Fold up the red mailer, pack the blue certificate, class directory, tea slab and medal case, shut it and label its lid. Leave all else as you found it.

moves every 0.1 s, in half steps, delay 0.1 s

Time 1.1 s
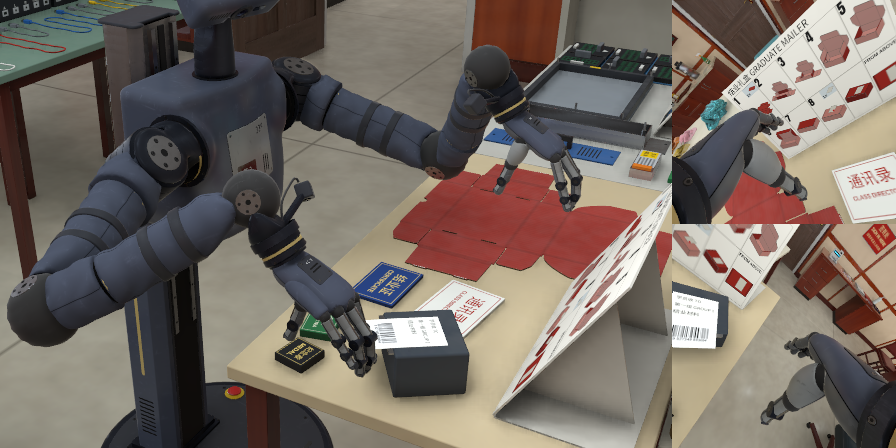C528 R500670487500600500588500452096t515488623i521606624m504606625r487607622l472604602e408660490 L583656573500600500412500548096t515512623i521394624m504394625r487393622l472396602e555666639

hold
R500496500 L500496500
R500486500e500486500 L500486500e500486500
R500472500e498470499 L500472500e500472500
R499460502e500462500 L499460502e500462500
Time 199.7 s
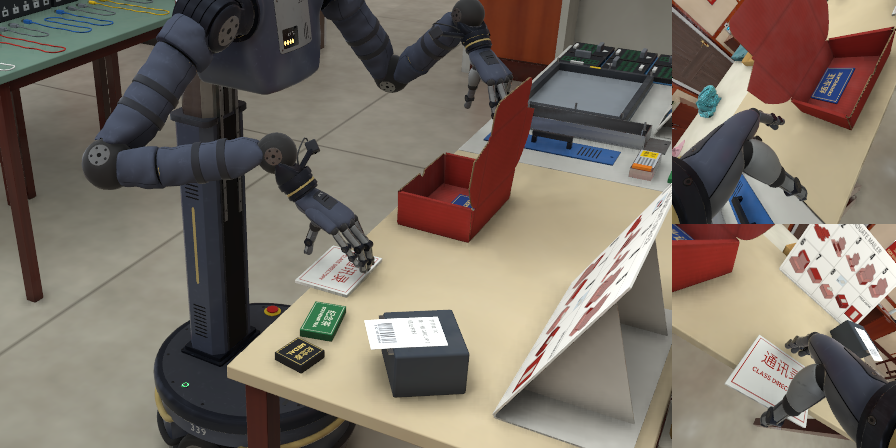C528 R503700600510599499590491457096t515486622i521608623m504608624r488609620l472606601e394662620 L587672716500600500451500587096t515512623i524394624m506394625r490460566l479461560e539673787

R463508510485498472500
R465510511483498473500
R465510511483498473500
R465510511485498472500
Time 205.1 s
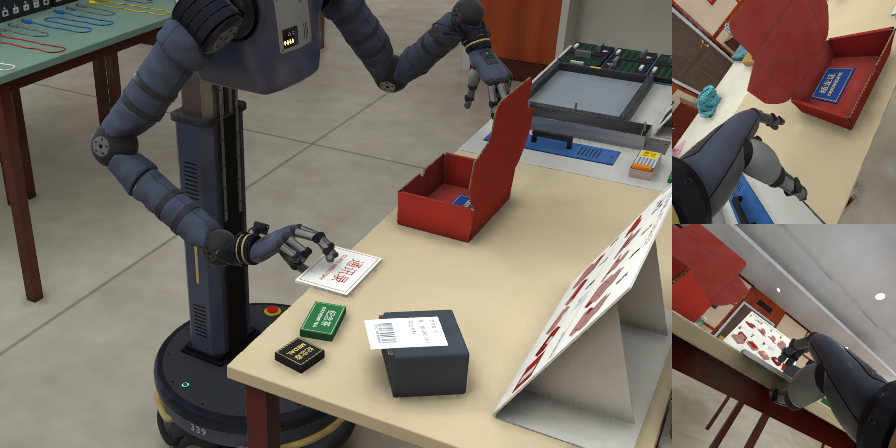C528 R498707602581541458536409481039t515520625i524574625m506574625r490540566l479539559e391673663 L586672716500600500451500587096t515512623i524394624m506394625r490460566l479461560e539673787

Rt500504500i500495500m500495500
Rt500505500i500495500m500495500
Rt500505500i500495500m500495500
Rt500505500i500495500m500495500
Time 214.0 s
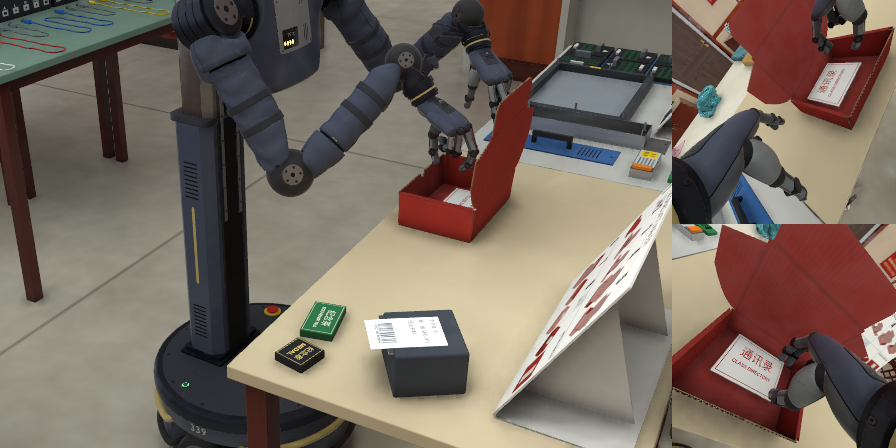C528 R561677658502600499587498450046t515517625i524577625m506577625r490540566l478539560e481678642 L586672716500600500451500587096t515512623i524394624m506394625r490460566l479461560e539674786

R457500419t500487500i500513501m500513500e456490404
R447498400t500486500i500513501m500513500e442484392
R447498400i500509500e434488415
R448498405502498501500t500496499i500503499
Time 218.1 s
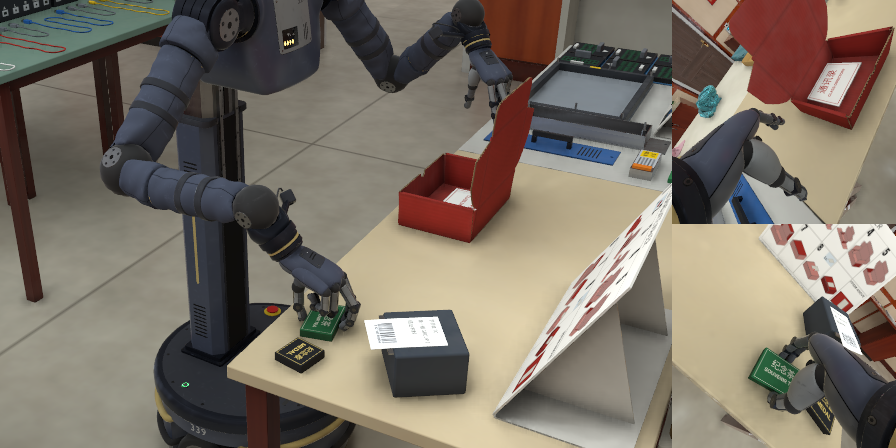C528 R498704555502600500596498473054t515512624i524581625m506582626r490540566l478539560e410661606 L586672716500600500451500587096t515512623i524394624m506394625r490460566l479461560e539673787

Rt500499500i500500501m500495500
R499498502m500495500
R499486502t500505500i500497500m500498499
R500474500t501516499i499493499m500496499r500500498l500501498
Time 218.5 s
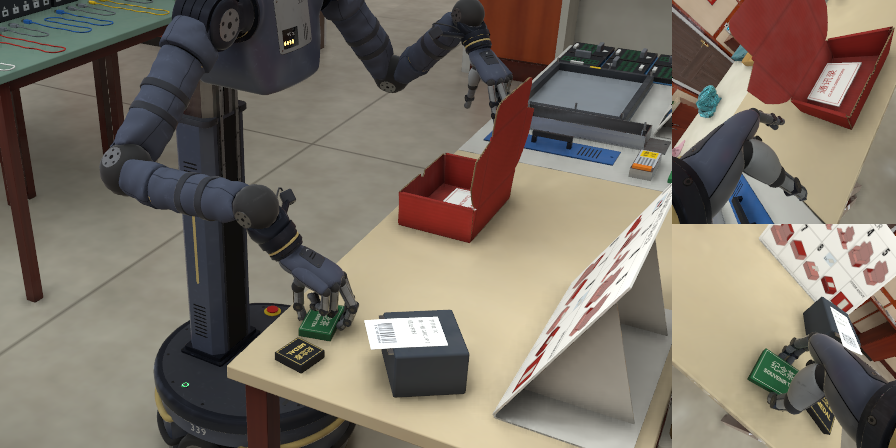C528 R498704555501600500596499473054t515511624i524581626m506579626r490540566l478539560e410661606 L586672716500600500451500587096t515512623i524394624m506394625r490460566l479461560e539673787

R500468500t501524497i499489498m500492498r500500497l501500497
R500470500t501523496m500490497l501501497
R500480500t501523496i499488498m500488497r500500497l501501497
Rr500500497
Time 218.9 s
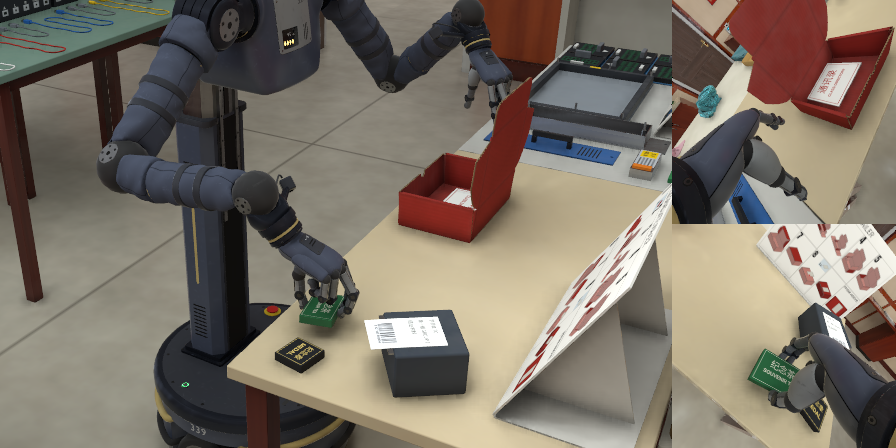C528 R498697555502600500596498473050t515514624i524579625m506579625r490540562l479540556e409659605 L586672716500600500451500587096t515512623i524394624m506394625r490460566l479461560e539673786

Rl500500498
Rr500500497l500500498
R500492500
R501456503r500501497l500501498
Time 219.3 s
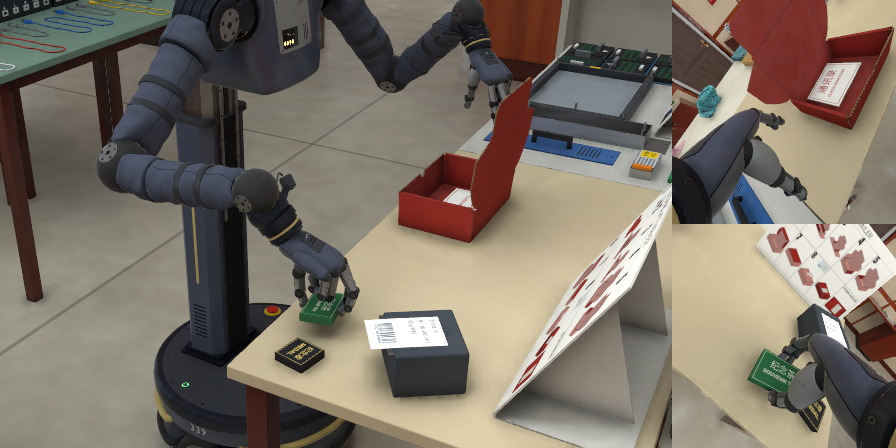C528 R498697555502600500596498473050t515514625i524579625m507579625r490540559l479540554e409659604 L586672716500600500451500587096t515512623i524394624m506394625r490460566l479461560e539673786

R505420507
R520416531500502500500
R535432554500506500500m499489498r499501499l500501498
R546462572500508500500
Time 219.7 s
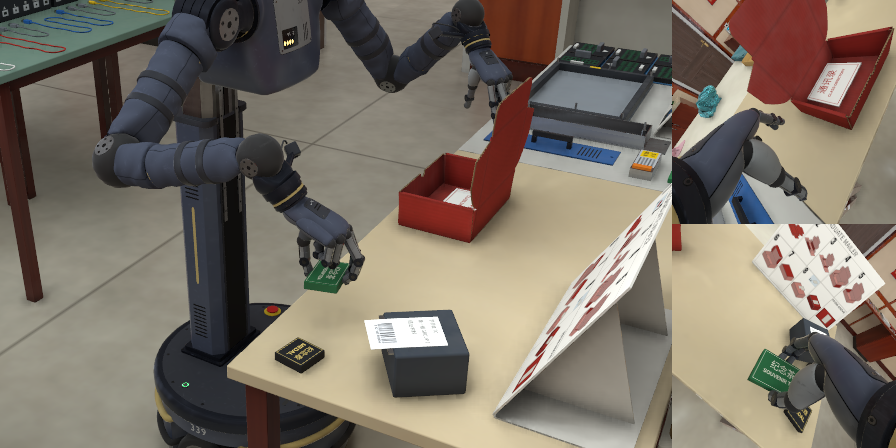C528 R501682559502600499596498471050t515514625i524579625m507579625r490541557l479541552e409655601 L586672716500600500451500587096t515512623i524394624m506394625r490460566l479461560e539673786

R555484581500508500500
R556496586500508500500r500501499e538528504
R556498586501508498500e547534509
R556498586503510499500
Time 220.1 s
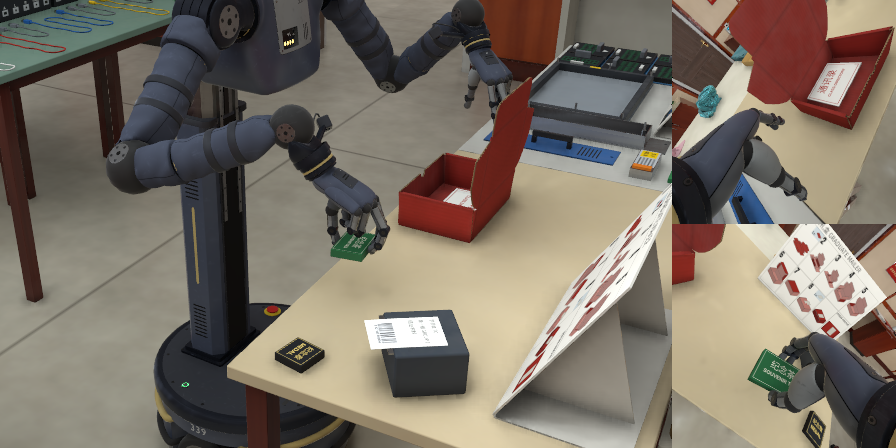C528 R512679577501600499594498465050t515514625i524579625m506579625r490542556l478542551e415658601 L586672716500600500451500587096t515512623i524394624m506394625r490460566l479461560e539673787

R556496586502510501500
R556496586500508500500
R556498586500508500500
R556498586500508500500
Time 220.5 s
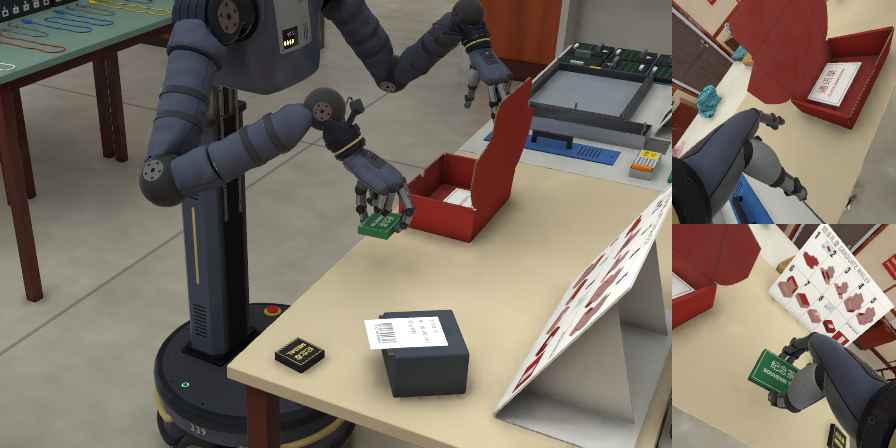C528 R525678596501600499591499459050t515514625i524579625m506579625r490542556l478542550e428665603 L586672716500600500451500587096t515512623i524394624m506394625r490460566l479461560e539673787

R556496586501508498500
R556496586501508498500
R556498586500506500500
R556500586500504500500
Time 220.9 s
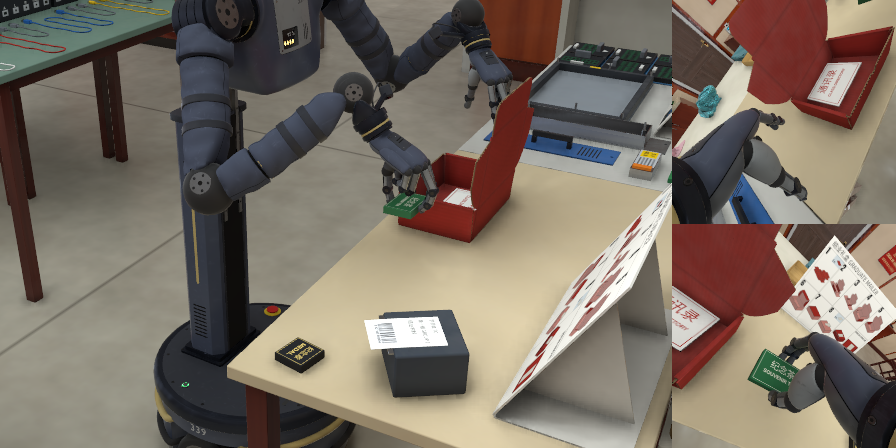C528 R538678614502600500588498453050t515514625i524579625m506579625r490542556l478542550e446671608 L586672716500600500451500587096t515512623i524394624m506394625r490460566l479461560e539673787

R556500586
R556498586500502500500
R556498586
R555498588
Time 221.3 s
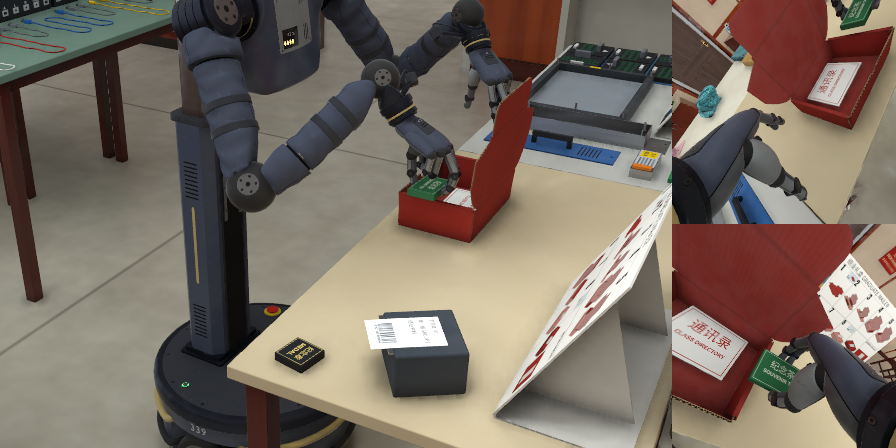C528 R550677633502600499587498451050t515514625i524579625m506579625r490542556l478542550e464675618 L586672716500600500451500587096t515512623i524394624m506394625r490460566l479461560e539673787

R555500588e571482528
R556500586e572462504
R555500584e573454503
R554508583e567468527
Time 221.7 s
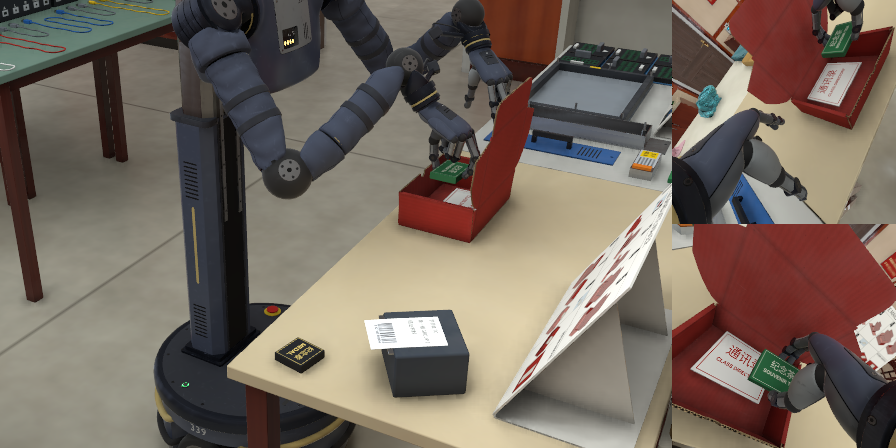C528 R563678652501600499587498451050t515514625i524579625m506579625r490542556l478542550e480671624 L586672716500600500451500587096t515512623i524394624m506394625r490460566l479461560e539673787

R552520577e552488548
R540548557e522506543
R526574532
R513580509
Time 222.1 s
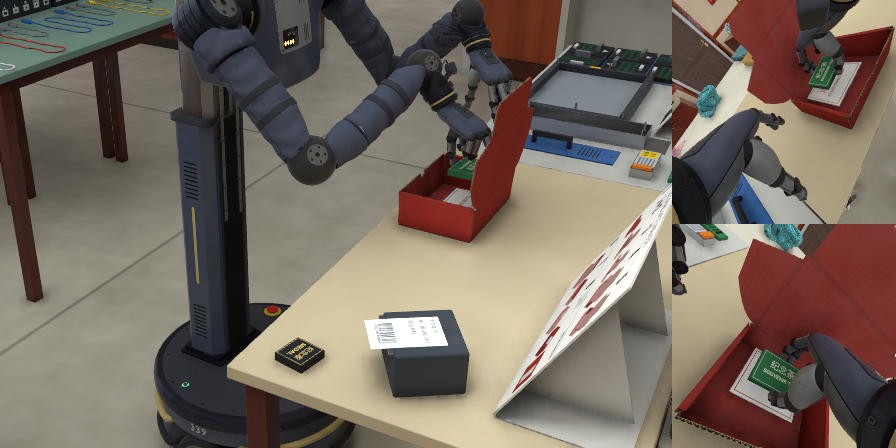C528 R573685667501600499587498451050t515514625i524579625m506579625r490542556l478542550e491667632 L587672716500600500451500587096t515512623i524394624m506394625r490460566l479461560e539673786

R505568498
R502548496
R499532497
R498516499
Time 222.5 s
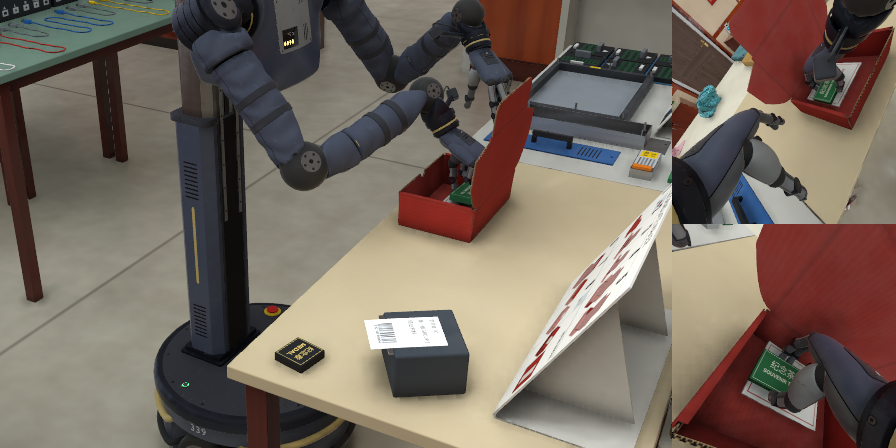C528 R574699667502600499587498451050t515514625i524579625m506579625r490542556l478542550e487671634 L586672716500600500451500587096t515512623i524394624m506394625r490460566l479461560e539673786

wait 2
Rt501512499i500494500m500494499
Rt499500500i500499500m500499500
Rt500498500i500501500m500501500
Rt500497500i500503500m500503500
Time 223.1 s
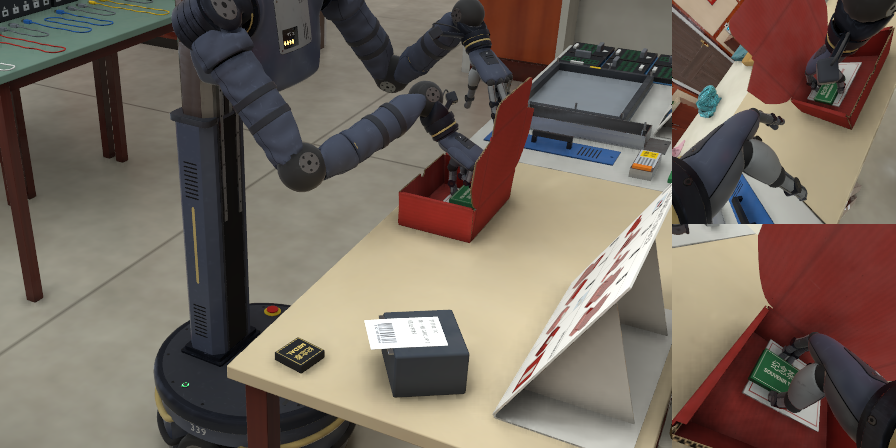C528 R574699667502600500587498451053t515512625i524580625m506580626r490542556l478542550e487672634 L586672716500600500451500587096t515512623i524394624m506394625r490460566l479461560e539673787

Rt500497500i500504500m500504500
Rt500493500i500508500m500508500r500499502l500499501
Rt500490500i500510500m500511500r500497503l501498505
Rr500498506l500498504
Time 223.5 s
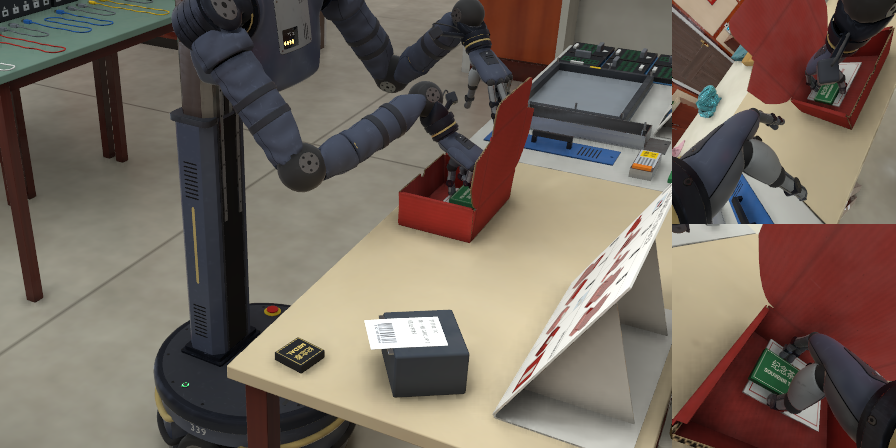C528 R574700667502600499587498451064t515507625i524586626m506586626r490542557l478541551e487672634 L586672716500600500451500587096t515512623i524394624m506394625r490460566l479461560e539673787

Rr500499504l501498504
Rm500502499r500500503l500499504
R500490500r500500502l501500504
R500472500r500500502
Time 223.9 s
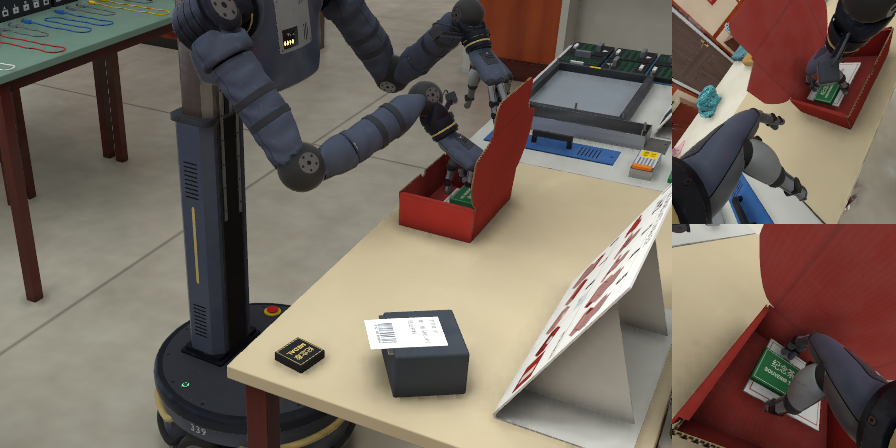C528 R574699667502600499587498451076t515501625i524592626m506592626r490540562l478539557e487672634 L586672716500600500451500587096t515512623i524394624m506394625r490460566l479461560e539673786

R499446497r500500502
R492420494r500500502l500500501e523476487
R479414480r500500502e516474474
R464428456e497480458
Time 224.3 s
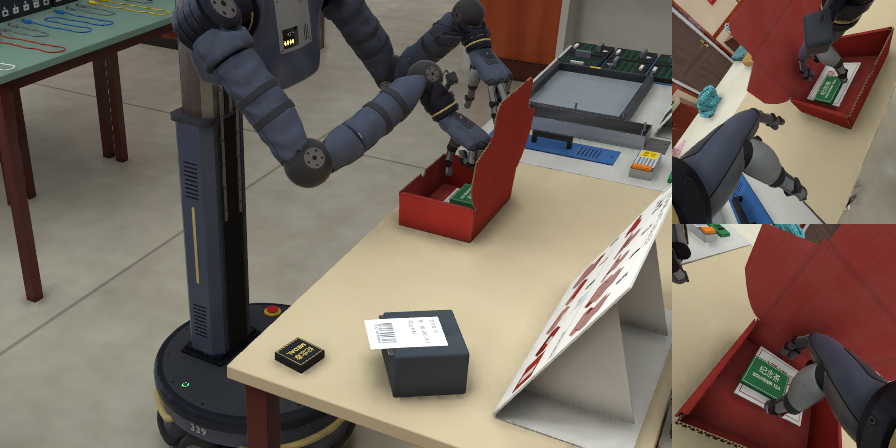C528 R573686666502600500587498451077t515501625i524592626m506593625r490540565l479539559e490669633 L586672716500600500451500587096t515512623i524394624m506394625r490460566l479461560e539673787

R451452434e477478429
R445478419e455484418
R442494413m500499500e437494426
R442500413
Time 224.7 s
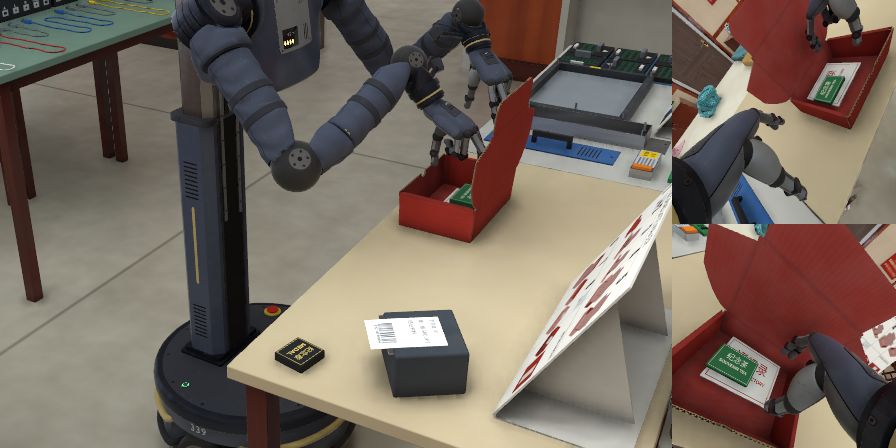C528 R561677649502600499587498451077t515501625i524592626m506593625r490540566l479539559e481665616 L586672716500600500451500587096t515512623i524394624m506394625r490460566l479461560e539674787

R444500414
R444500414
R443500411
R443500411
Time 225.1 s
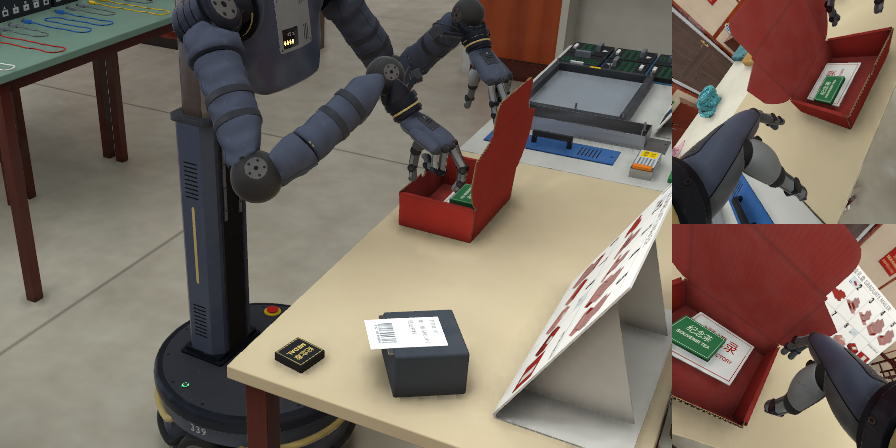C528 R548677630502600500587498451076t515501625i524592626m506592625r490540566l479539559e463664604 L586672716500600500451500587096t515512623i524394624m506394625r490460566l479461560e539673787

R442500413e410472452
R445500412499502502500e411464455
R447500411500504500500
R447502411500506500500
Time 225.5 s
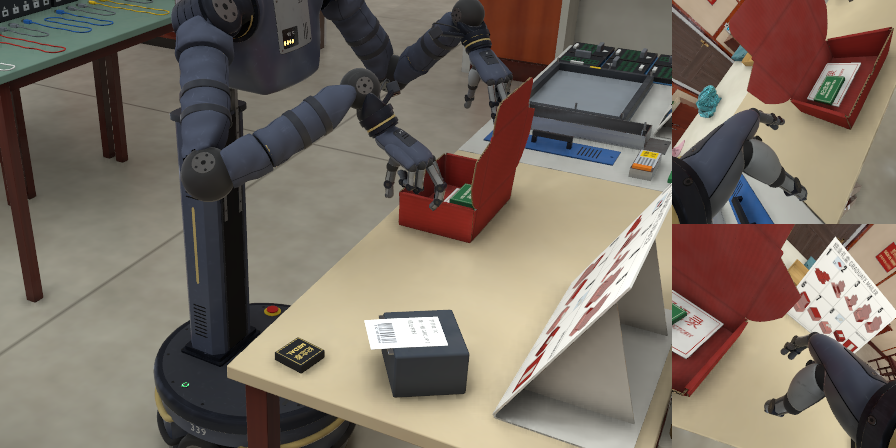C528 R536677611502600499587498450076t515501625i524592626m506592625r490540566l479539559e443657594 L586672716500600500451500587096t515512623i524394624m506394625r490460566l479461560e539673787

R446502410
R448502409500506500500
R448502409500506500500
R447502411500506500500
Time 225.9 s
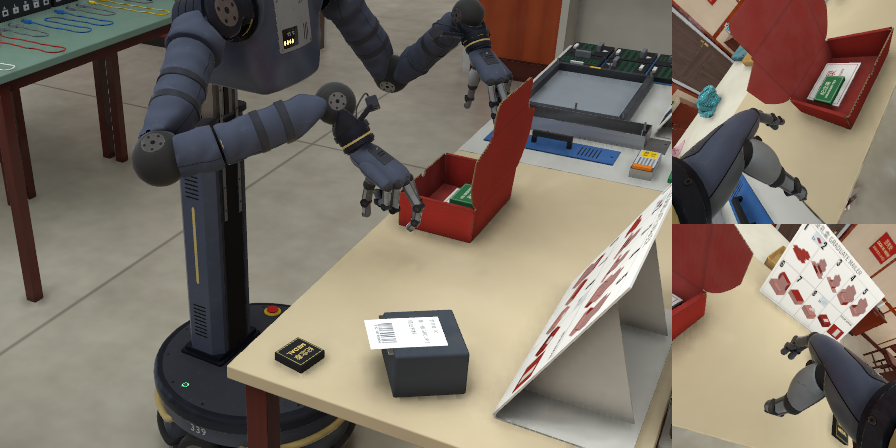C528 R524678591502600499585498447076t515501625i524592626m506592625r490540566l479539559e424646590 L586672716500600500451500587096t515512623i524394624m506394625r490460566l479461560e539673787

R447502411500506500500
R447502411500506500500
R448502409500506500500
R448500409500506500500
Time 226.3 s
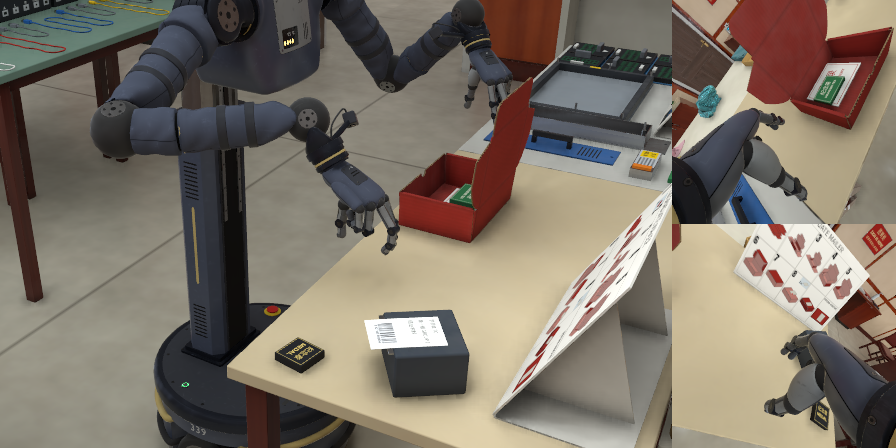C528 R512678571502600500582498443076t515501625i524592626m506592625r490540566l479539559e411631588 L586672716500600500451500587096t515512623i524394624m506394625r490460566l479461560e539673787

R446500410500506500500e464414495
R447502411498506499500e472416497
R448502409497506501500e483426498
R448502409499506502500
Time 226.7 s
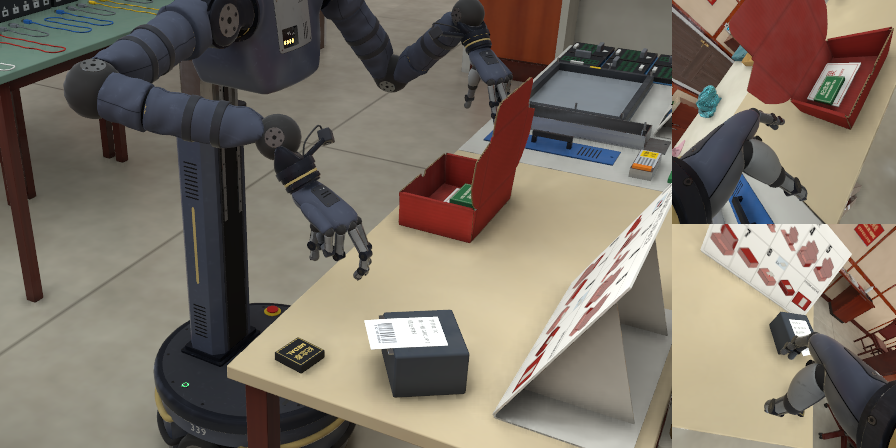C528 R502679554502600499580498440076t515501625i524592626m506592625r490540566l479539559e405618587 L586672716500600500451500587096t515512623i524394624m506394625r490460566l479461560e539673787

R447506411500506500500
R449512412
R459534428500504500500
R475570457
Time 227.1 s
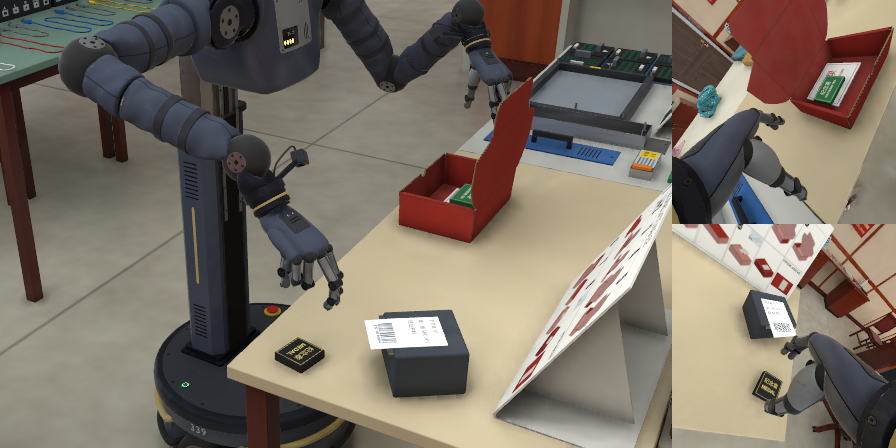C528 R491681535501600499578498437076t515501625i524592626m506592625r490540566l479539559e404609587 L586672716500600500451500587096t515512623i524394624m506394625r490460566l479461560e539673787

R489572483
R497538496
R500506500
hold
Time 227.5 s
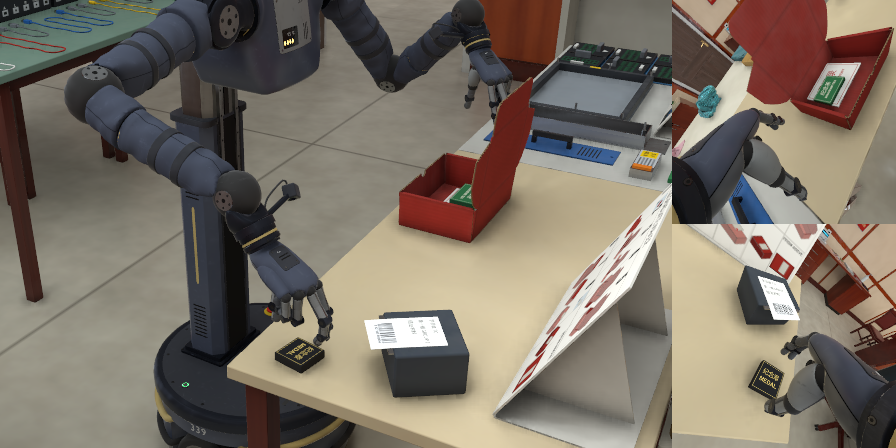C528 R489692531502600499577498437076t515501625i524592626m506592625r490540566l479539559e405620588 L586672716500600500451500587096t515512623i524394624m506394625r490460566l479461560e539673787

hold
hold
R501536498500502500500
R502566496
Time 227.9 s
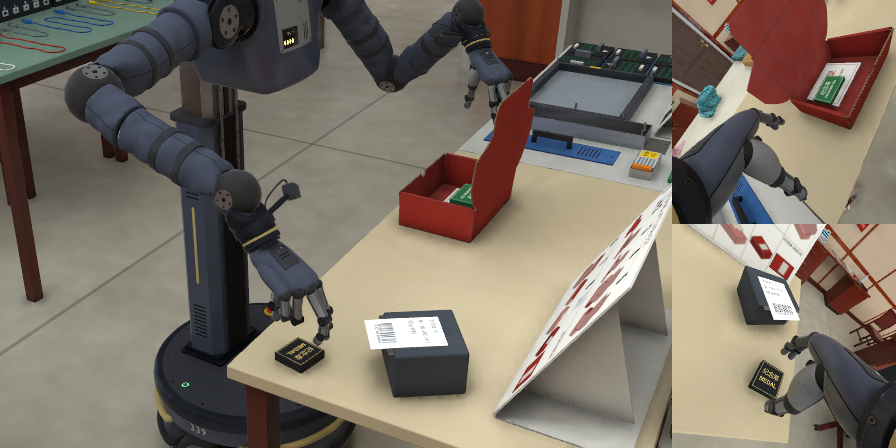C528 R489694531501600499577498436076t515501625i524592626m506592625r490540566l479539559e405623588 L586672716500600500451500587096t515512623i524394624m506394625r490460566l479461560e539673787

R503562499
R501538498
R500518500
hold
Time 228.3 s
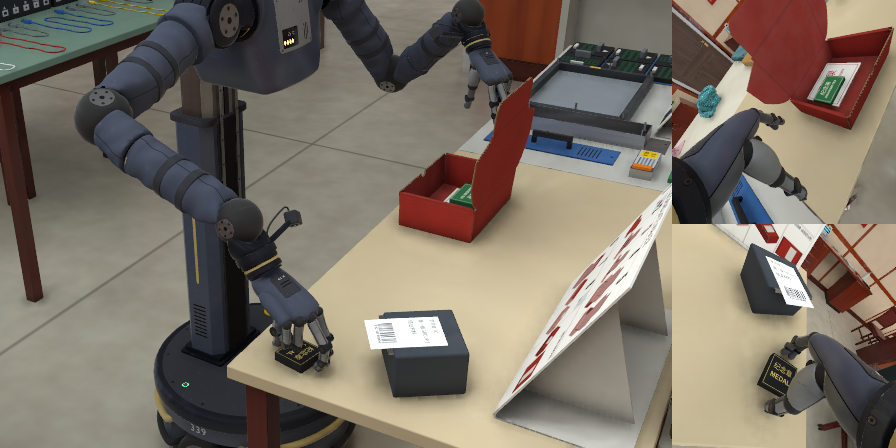C528 R489704530501600499577498436076t515501625i524592626m506592625r490540566l479539559e407631590 L586672716500600500451500587096t515512623i524394624m506394625r490460566l479461560e539673787

hold
hold
Rt500503500i500496500m500496500
Rt500504500m500495500
Ri500496500m500495500
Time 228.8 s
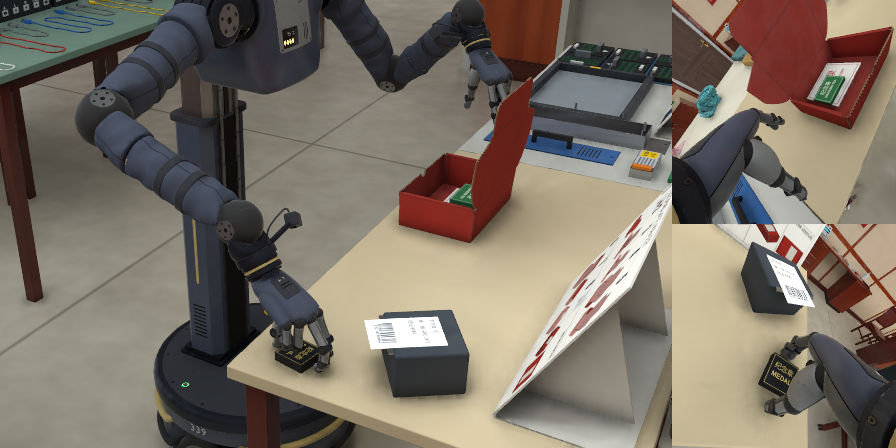C528 R489704531501600499577498436075t515501625i524591626m506591625r490540566l479539559e407631590 L586672716500600500451500587096t515512623i524394624m506394625r490460566l479461560e539673787

Rt500504500i500496500m500495500
Rt500504500i500496500m500495500
Ri500495500m500495500
Rt500504500i500495500m500495500
